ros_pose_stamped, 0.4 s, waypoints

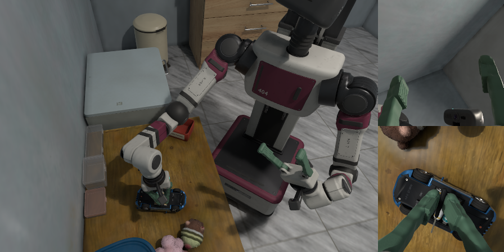R 549 -183 79, 3 20 -98, 64 -76 -14, 7. L 390 87 383, 18 -66 73, 22 75 62, 100. Camera 827 75 909, -56 -33 -76, -53 84 3
right_pose: {position: {x: 0.5487, y: -0.1826, z: 0.0790}, orientation: {x: -0.937, y: -0.335, z: -0.048, w: 0.091}}
right_gripper: {position: 0.0066}
left_pose: {position: {x: 0.3896, y: 0.0869, z: 0.3830}, orientation: {x: 0.345, y: 0.123, z: -0.074, w: 0.927}}
left_gripper: {position: 0.1000}

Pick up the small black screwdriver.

right_pose: {position: {x: 0.5514, y: -0.1752, z: 0.1115}, orientation: {x: -0.828, y: -0.456, z: -0.190, w: 0.267}}
right_gripper: {position: 0.0075}
left_pose: {position: {x: 0.3897, y: 0.0866, z: 0.3829}, orientation: {x: 0.345, y: 0.123, z: -0.074, w: 0.927}}
